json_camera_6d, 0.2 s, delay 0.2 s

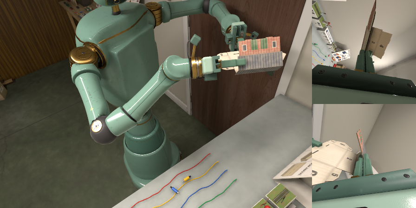R 259 -128 657, 99 -10 -9, -8 10 -99, 1. L 327 -200 793, 0 69 -72, -13 -72 -69, 1. Base. Camera 1737, -13 -72 -68
{"right": {"position": [0.259, -0.128, 0.657], "rotation": [-0.110, -0.990, -0.091, -0.082, 0.100, -0.992], "gripper": 0.001}, "left": {"position": [0.327, -0.200, 0.793], "rotation": [0.992, -0.094, -0.089, -0.130, -0.716, -0.686], "gripper": 0.001}, "base": [0.000, 0.000, 0.000]}

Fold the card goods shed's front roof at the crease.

{"right": {"position": [0.259, -0.105, 0.643], "rotation": [-0.134, -0.671, -0.729, 0.008, 0.735, -0.678], "gripper": 0.000}, "left": {"position": [0.327, -0.200, 0.793], "rotation": [0.992, -0.090, -0.086, -0.124, -0.718, -0.685], "gripper": 0.000}, "base": [0.000, 0.000, 0.000]}
